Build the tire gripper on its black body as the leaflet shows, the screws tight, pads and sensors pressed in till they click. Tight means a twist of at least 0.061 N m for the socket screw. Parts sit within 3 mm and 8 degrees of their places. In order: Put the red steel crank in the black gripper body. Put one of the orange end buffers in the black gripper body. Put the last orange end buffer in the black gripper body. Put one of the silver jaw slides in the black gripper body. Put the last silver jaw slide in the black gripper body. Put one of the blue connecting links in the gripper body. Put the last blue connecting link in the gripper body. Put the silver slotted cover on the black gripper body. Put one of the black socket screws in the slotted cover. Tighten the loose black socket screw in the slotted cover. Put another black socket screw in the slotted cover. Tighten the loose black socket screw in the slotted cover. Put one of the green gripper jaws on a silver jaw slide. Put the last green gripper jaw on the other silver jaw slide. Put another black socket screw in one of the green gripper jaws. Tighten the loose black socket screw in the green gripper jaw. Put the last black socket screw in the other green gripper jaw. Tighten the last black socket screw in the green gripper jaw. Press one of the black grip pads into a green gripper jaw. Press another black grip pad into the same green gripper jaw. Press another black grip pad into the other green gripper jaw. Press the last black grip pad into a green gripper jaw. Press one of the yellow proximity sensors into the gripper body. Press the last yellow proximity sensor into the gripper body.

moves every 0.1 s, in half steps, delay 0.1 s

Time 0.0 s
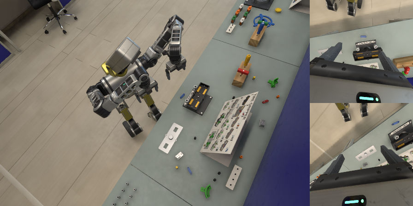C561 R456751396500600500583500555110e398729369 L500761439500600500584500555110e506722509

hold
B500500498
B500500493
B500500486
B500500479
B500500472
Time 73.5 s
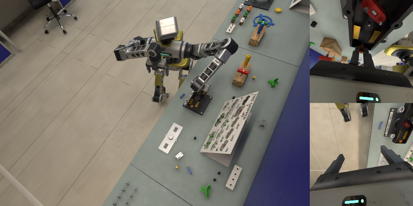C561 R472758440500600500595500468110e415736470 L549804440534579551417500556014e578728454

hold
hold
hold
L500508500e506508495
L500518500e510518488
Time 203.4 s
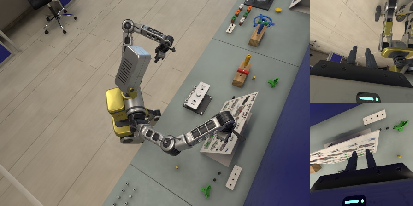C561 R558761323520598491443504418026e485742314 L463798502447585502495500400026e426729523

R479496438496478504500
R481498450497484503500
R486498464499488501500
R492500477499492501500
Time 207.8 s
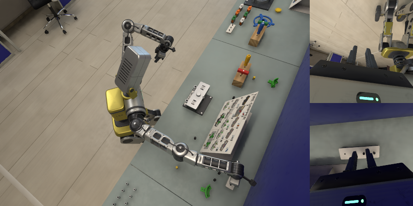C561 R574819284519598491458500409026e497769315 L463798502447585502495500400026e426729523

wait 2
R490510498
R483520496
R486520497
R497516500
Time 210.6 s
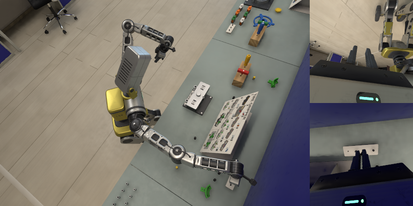C561 R577805286528596494457507410007e493762312 L463798502447585502495500400026e427729523

R538378530511502468500
R519434515506502483500
R506480503
hold
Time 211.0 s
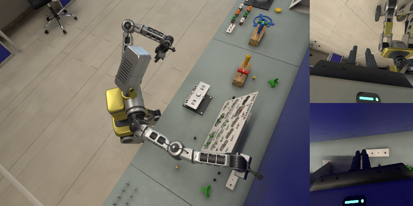C561 R584784291546589499459521411007e493756315 L463798502447585502495500400026e427729523

hold
hold
R500500500
R501498504500498500500
R515478543503488494500
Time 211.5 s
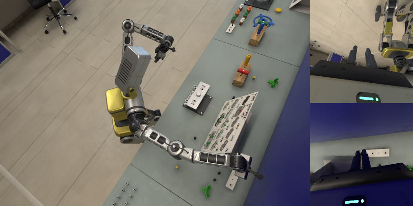C561 R584784292546589500459521411007e494756315 L463798502447585502495500400026e426729523

R538432628505468485500e508468523
R550382720508446476500e509448549
R529358769508434473500e512440560
R499372748507438478500e505450555
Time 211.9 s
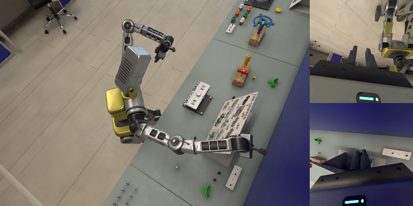C561 R592763332555581521495529404007e496747323 L463798502447585502495500400026e427729523

R484416664505458485500e501468534
R490464572505480493500
hold
hold
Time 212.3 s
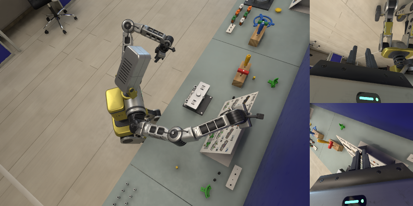C561 R590752354555577534516530406007e496743328 L463798502447585503495500400026e427729523

hold
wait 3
R500502497
hold
hold
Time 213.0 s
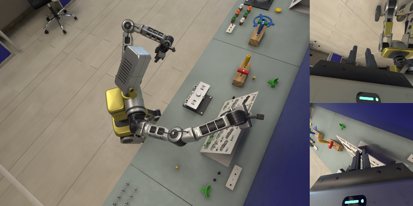C561 R590752353555577534516531406007e496743328 L463798502447585502495500400026e427729523

hold
R498500507
R490500531496492501500
R477502575493480504500
R455506625488468508500
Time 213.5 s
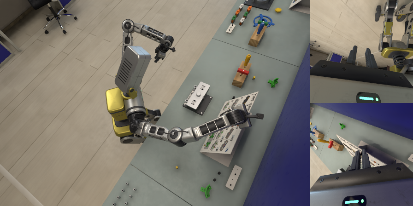C561 R588752357553578535519529406007e496742329 L463798502447585502495500400026e427729523

R429514663483458511500
R402522683477450513500
R376532684472444514500
R358540671468442513500
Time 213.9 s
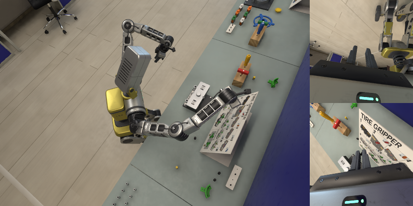C561 R571756393534586537547518414007e498739339 L463798502447585502495500400026e427729523

R349544644468444510500e509492554
R352542611470450509500e508496547
R372540579471458507500e505496544
R400532551477466505500e503496536
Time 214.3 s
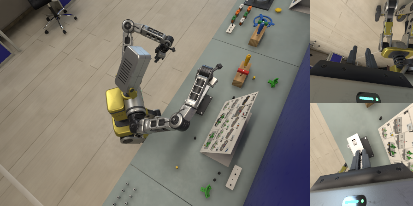C561 R540765421516596525576504435007e499737349 L463798502447585502495500400026e427729523

R436522528484478504500
R470510511493490501500
hold
hold
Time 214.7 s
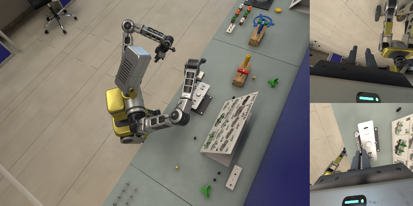C561 R529769427512598517584499446007e499737352 L463798502447585502495500400026e426729523

R501500499501500501500
hold
R500508500
R500538500
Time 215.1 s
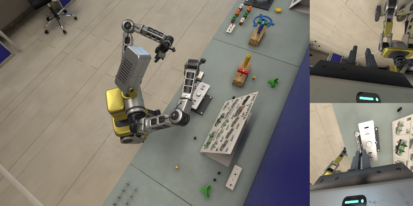C561 R529769426511598518584500446007e500737352 L463798502447585502495500400026e426729523

R500570500
R503584500
R501584501
R500576500
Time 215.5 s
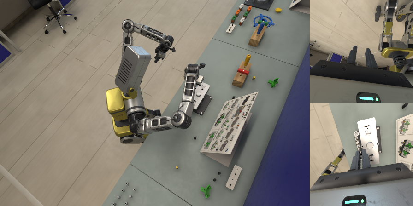C561 R529783427511598518584500446007e503744349 L463798502447585502495500400026e426729523

R500564500
R500544500
R499528501
R499514499
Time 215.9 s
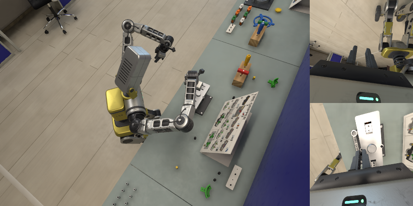C561 R529795427511598518584500446007e505748347 L463798502448585502495500400026e426729523

R500504500
R500500500
hold
hold
hold
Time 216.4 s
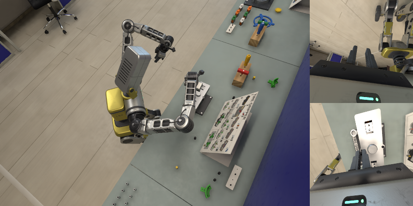C561 R529797427511598518584500446007e505748347 L463798502447585502495500400026e426729523

hold
R501498501
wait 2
R499500501
R501504504
R504510504
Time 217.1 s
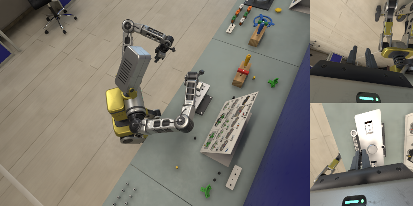C561 R529796427511598518584500446007e505748348 L463798502447585502495500400026e426729523

R503516503
R501516501
R500510500
hold
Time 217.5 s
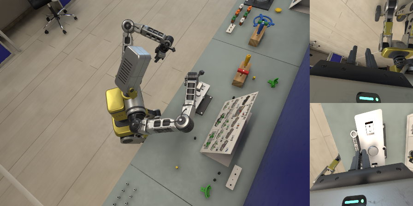C561 R529799428511598518584500446007e506750348 L463798502447585502495500400026e426729523

R500506500
R500510500
R500508500
hold
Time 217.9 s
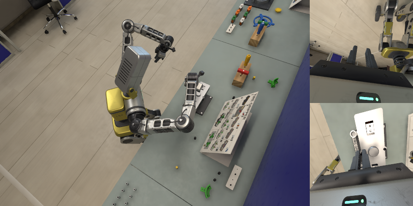C561 R529801428511598518584500446007e506750348 L463798502447585502495500400026e426729523

hold
hold
R500506500
R500512500
hold
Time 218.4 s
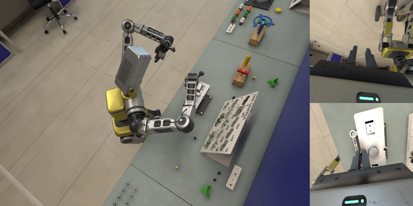C561 R529802428511598518584500446007e506751348 L463798502448585502495500400026e426729523

hold
R501504499
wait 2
R503504500
R501504501
hold
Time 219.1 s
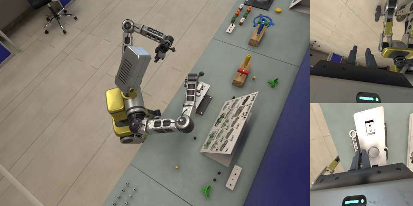C561 R529802428511598518584500446007e506751348 L462798502448585502495500400026e426729523

R499504501
R497504500
hold
R499504499
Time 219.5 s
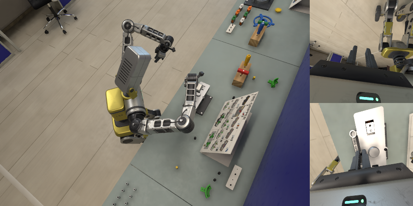C561 R529802428512598518584500446007e506751348 L463798502448585502495500400026e426729523

R501504499
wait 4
R501504499
R503504497
R504504499
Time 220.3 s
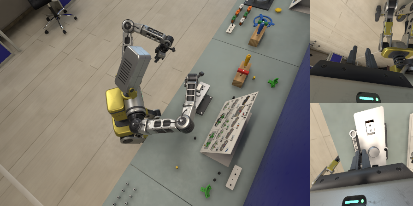C561 R529802427511598518584500446007e506751347 L462798502448585502495500400026e426729523

R504504502
R501504504
R498504504
R497504503
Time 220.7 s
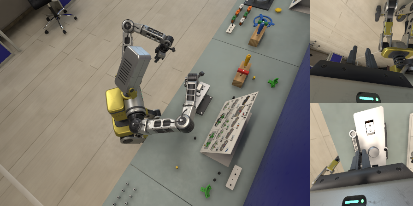C561 R529802428511598517584500446007e506751348 L463798502448585502495500400026e426729523

R497504500
R497504497
R499504496
R502504496
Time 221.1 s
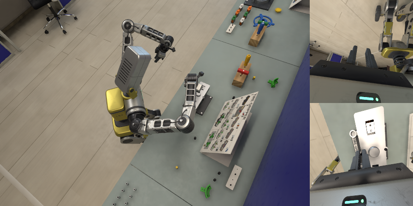C561 R529802427511598518584500446007e506751347 L463798502448585502495500400026e426729523

R504504499
R503504500
R500504503
hold
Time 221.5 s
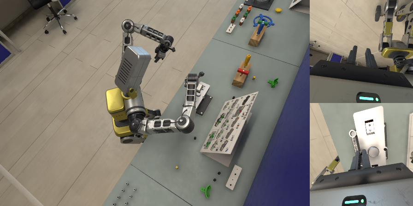C561 R529802427511598518584500446007e506751348 L463798502448585502495500400026e426729523

hold
hold
R500492500
R500480500
R499470501
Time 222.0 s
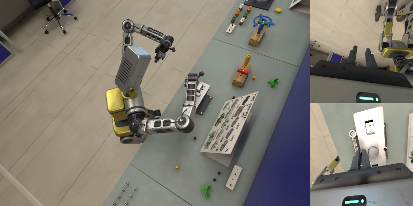C561 R529800427511598518584500446007e506750348 L463798502447585502495500400026e426729523

R499472501
R500482500
hold
hold
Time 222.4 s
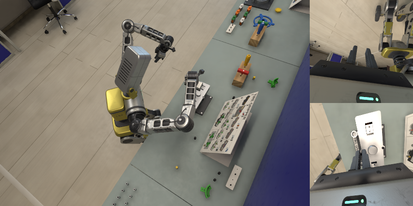C561 R529796428511598518584500446007e505749348 L463798502447585502495500400026e426729523

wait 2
R501506499
R501512499e500498500
R500518500
R500518500
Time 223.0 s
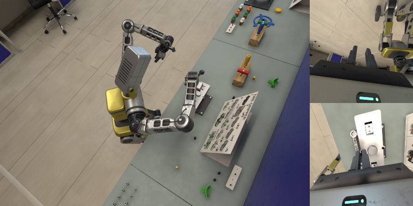C561 R529798427511598518584500446007e505749348 L463798502447585502495500400026e427729523

R500518500
R500514500
hold
hold
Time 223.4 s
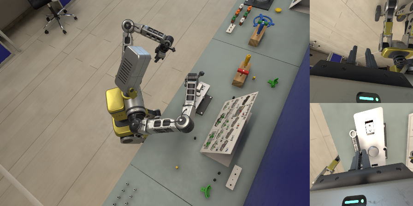C561 R529801427511598518584500446007e506750348 L463798502447585502495500400026e427729523

R500500500
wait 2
R500506500
R500510500
R500508500
R500506500
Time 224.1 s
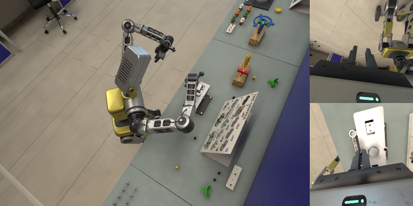C561 R529802427511598518584500446007e506750348 L463798502448585502495500400026e427729523

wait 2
R501506499
hold
R503506500
R501506501
hold
R499506501
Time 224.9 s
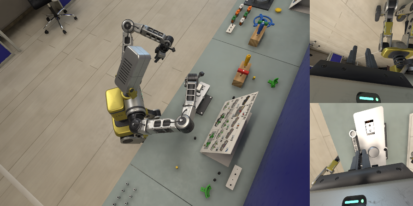C561 R529802427511598518584500446007e506750348 L462798502448585502495500400026e427729523

R497506500
R499506499
hold
R500506497
R501506499
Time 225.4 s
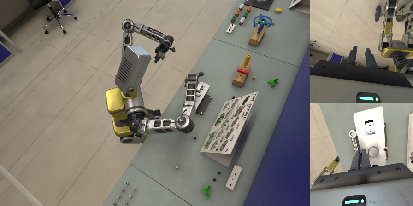C561 R529802427512598518584500446007e506750347 L463798502448585502495500400026e427729523

hold
hold
R500506500
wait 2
R501506499
R503506500
hold
R501506501
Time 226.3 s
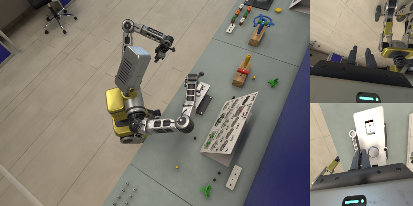C561 R529802427511598518584500446007e506751348 L462798502448585502495500400026e427729523

R500506503
R497506503
R497506500
R497506497
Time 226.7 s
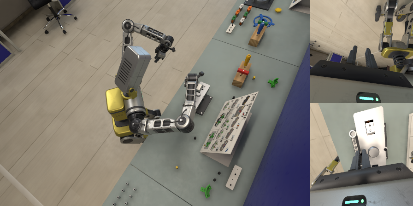C561 R529802427512598518584500446007e506750348 L463798502448585502495500400026e427729523

R499506496
R502506496
R503506497
R503506500
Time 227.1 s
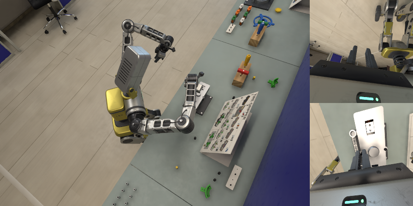C561 R529802427511598518584501446007e506751347 L462798502448585502495500400026e426729523

hold
R501506501
hold
R500506500
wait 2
R500494500
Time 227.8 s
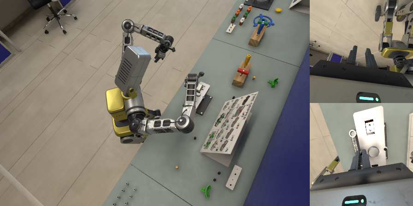C561 R529802427511598518584500446007e506750347 L462798502448585502495500400026e427729523

R500482500
R501470501
R500470500
R500482500
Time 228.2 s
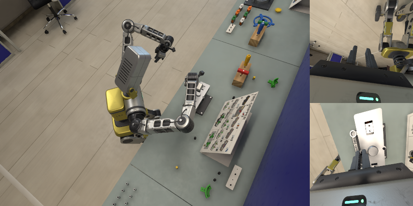C561 R529798427511598518584500446007e505749348 L463798502447585502495500400026e427729523

hold
hold
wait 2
R499506501
R499512501
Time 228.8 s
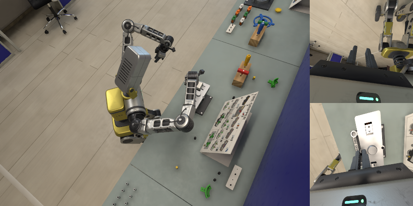C561 R529796427511598518584500446007e505748348 L463798502447585502495500400026e426729523

R500516500
R500518500
R500516500
R500514500
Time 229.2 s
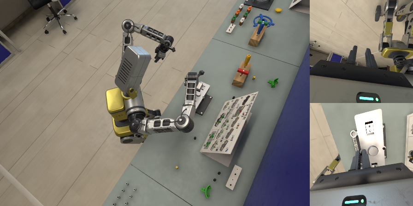C561 R529800428511598518584500446007e506750348 L463798502447585502495500400026e426729523

hold
hold
R500500500
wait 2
R500506500
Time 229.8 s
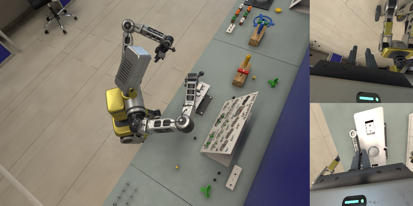C561 R529801427511598518584500446007e506750348 L463798502447585502495500400026e427729523

R500510500
R500508500
R500506500
hold
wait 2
